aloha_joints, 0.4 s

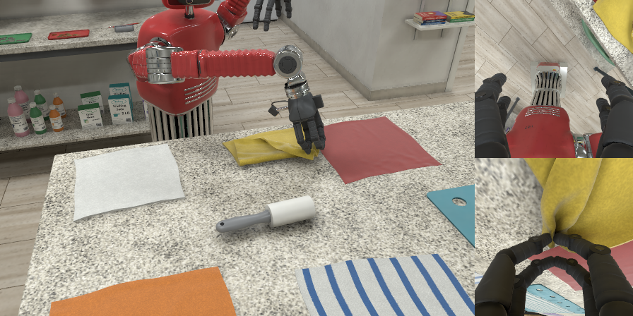R joints -52 142 69 65 -80 74 100, 751 -334 927, 38 0 -93, -24 96 -10, 0, tips 19 -9 145, 18 7 143, -18 5 142, -18 -5 142. L joints 159 -3 -110 57 -33 105 -32, 468 -57 1152, 0 0 -100, 0 -100 0, 126, tips 18 74 147, 18 -74 147, -18 -74 147, -18 74 147. Torso joints 235. Camera 1117 -1266 1549, -46 70 -55, 84 54 -2
[2.768, -0.051, -1.914, 0.998, -0.568, 1.825, -0.563, 1.00, 0.018, 0.074, 0.147, 0.018, -0.074, 0.147, -0.018, -0.074, 0.147, -0.018, 0.074, 0.147, -0.902, 2.477, 1.204, 1.134, -1.391, 1.288, 1.738, 0.00, 0.019, -0.009, 0.145, 0.018, 0.007, 0.143, -0.018, 0.005, 0.142, -0.018, -0.005, 0.142, 0.235]

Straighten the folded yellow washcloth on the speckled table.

[2.769, -0.052, -1.914, 0.996, -0.568, 1.827, -0.564, 1.00, 0.018, 0.074, 0.147, 0.018, -0.074, 0.147, -0.018, -0.074, 0.147, -0.018, 0.074, 0.147, -0.966, 2.484, 1.245, 0.962, -1.325, 1.315, 1.693, 0.00, 0.018, 0.011, 0.133, 0.018, -0.019, 0.128, -0.018, -0.018, 0.129, -0.018, 0.018, 0.129, 0.234]
